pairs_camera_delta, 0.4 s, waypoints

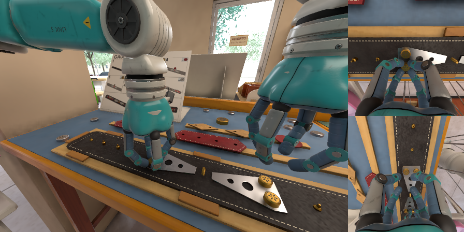R 153 53 173, 0 92 39, -92 15 -37, 31, tips 0 -22 124, 22 0 123, 0 22 123, -22 0 123. L -43 86 233, 0 92 38, 92 -15 37, 15, tips 0 14 123, 15 0 123, 0 -15 123, -14 0 123. Base. Camera 1059, 0 -92 -38

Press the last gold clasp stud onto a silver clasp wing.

R: rotation rx=+0.0 ry=+0.0 rz=+0.1 grip=-1 thumb thumb_x=+0 thumb_y=+0 thumb_z=+0 index index_x=+1 index_y=+0 index_z=+0 middle middle_x=+0 middle_y=+0 middle_z=+0 ring ring_x=+0 ring_y=+0 ring_z=+0 | L: position x=+0 y=+1 z=+0 rotation rx=+0.2 ry=+0.1 rz=+0.0 grip=+7 thumb thumb_x=+0 thumb_y=+4 thumb_z=+0 index index_x=+4 index_y=+0 index_z=+0 middle middle_x=+0 middle_y=-4 middle_z=+0 ring ring_x=-4 ring_y=+0 ring_z=+0 | base forward=-1 left=+0 turn_left=+0.0
